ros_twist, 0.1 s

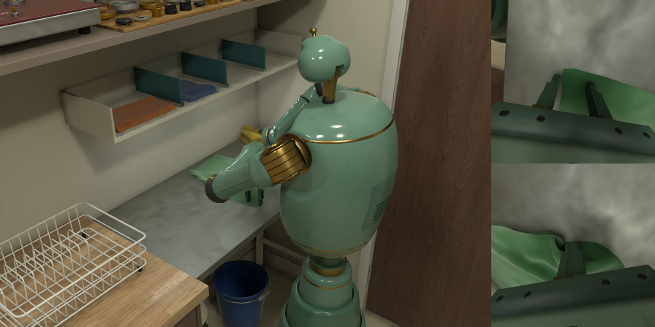R 453 -238 876, 26 -5 -97, -97 0 -26, 0. L 365 -57 875, -2 0 -100, 99 14 -2, 43. Base. Camera -601 1238 1919, 54 -69 -48, -79 -61 -1

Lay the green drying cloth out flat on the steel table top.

right_twist: {linear: {x: -0.033, y: -0.008, z: 0.000}, angular: {x: 0.00, y: 0.00, z: 0.00}}
right_gripper: {position: 0.000}
left_twist: {linear: {x: 0.000, y: 0.000, z: 0.000}, angular: {x: 0.00, y: 0.00, z: 0.00}}
left_gripper: {position: 0.043}
cmd_vel: {linear: {x: 0.000, y: 0.000}, angular: {z: 0.00}}
